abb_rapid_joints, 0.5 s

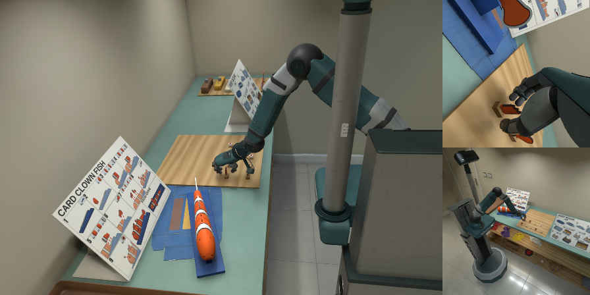R joints -62 47 109 -24 -39, 349 530 868, 47 7 -88, -4 100 6, 35, tips 15 21 124, 24 71 125, 6 71 126. Torso joints 673. Base. Camera -704 297 1637, 83 19 -52, 17 -98 -9
MoveAbsJ [-62.3,47.1,108.7,-24.0,-38.8], vmax, fine, tool0;
g_MoveTo 34.7;
Set_thumb [14.9,21.1,124.5];
Set_index [23.5,70.7,125.3];
Set_middle [6.5,70.9,125.6];
Set_torso [672.9];
Set_base [0.0,0.0,0.0];

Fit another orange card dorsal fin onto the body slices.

MoveAbsJ [-62.3,47.6,108.6,-24.5,-38.8], vmax, fine, tool0;
g_MoveTo 15.8;
Set_thumb [15.9,35.3,122.5];
Set_index [23.5,62.6,124.3];
Set_middle [6.5,61.6,123.6];
